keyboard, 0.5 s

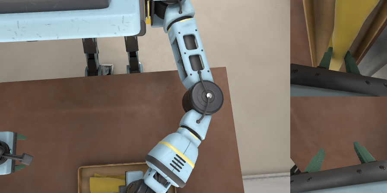R -390 772 -16, 0 100 0, 4 0 -100, 77. L -59 852 -129, -26 97 -1, 4 0 -100, 32. Base. Camera 893, 0 98 20, 100 0 0

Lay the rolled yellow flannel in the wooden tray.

L> f13 s3 x10
